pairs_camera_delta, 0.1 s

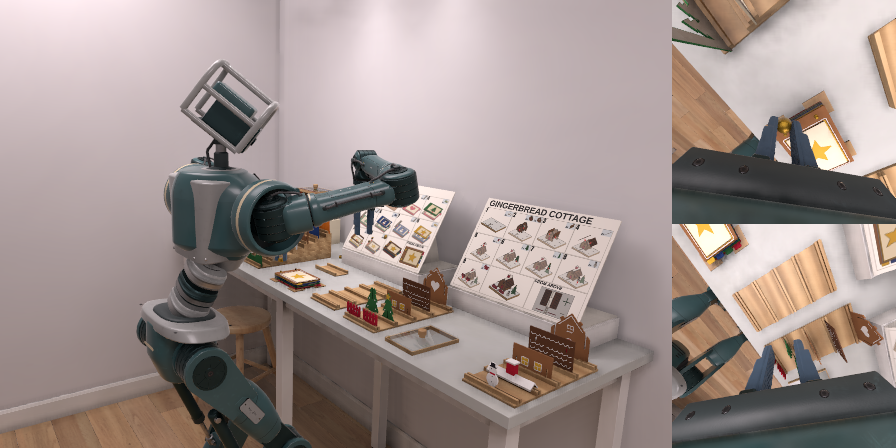R 82 19 1647, -2 98 20, 94 -5 34, 28. L -194 117 1938, -2 98 20, 98 6 -18, 18. Base. Camera 574, 3 -98 -20

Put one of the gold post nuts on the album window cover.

R: position x=+0 y=+0 z=+0 | L: position x=+0 y=+2 z=-11 rotation rx=+0.2 ry=-8.1 rz=-1.6 grip=-4 | base forward=+0 left=+0 turn_left=+0.0
